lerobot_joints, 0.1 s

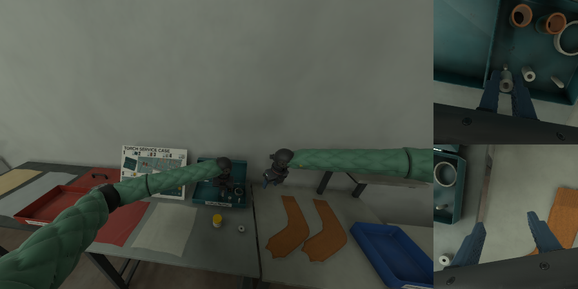R joints 97 61 -114 117 -104 63 -136, 714 -320 142, 20 6 -98, 26 -97 -1, 59. L joints 65 22 -80 99 62 -91 64, 733 -69 72, 8 -1 -100, -18 -98 0, 17. Torso joints 752. Camera 156 -9 717, 87 -4 -49, -5 -100 0
{"right_j1.pos": 97.2, "right_j2.pos": 61.2, "right_j3.pos": -113.9, "right_j4.pos": 116.5, "right_j5.pos": -103.9, "right_j6.pos": 63.3, "right_j7.pos": -136.3, "right_grip.pos": 54, "left_j1.pos": 64.9, "left_j2.pos": 21.8, "left_j3.pos": -80.1, "left_j4.pos": 99.2, "left_j5.pos": 62.4, "left_j6.pos": -91.4, "left_j7.pos": 64.3, "left_grip.pos": 15, "t1.pos": 752.4}

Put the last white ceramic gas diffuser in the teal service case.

{"right_j1.pos": 97.2, "right_j2.pos": 61.1, "right_j3.pos": -113.9, "right_j4.pos": 116.5, "right_j5.pos": -103.9, "right_j6.pos": 63.3, "right_j7.pos": -136.3, "right_grip.pos": 54, "left_j1.pos": 64.9, "left_j2.pos": 21.4, "left_j3.pos": -80.1, "left_j4.pos": 98.7, "left_j5.pos": 62.1, "left_j6.pos": -91.2, "left_j7.pos": 64.2, "left_grip.pos": 0, "t1.pos": 752.4}
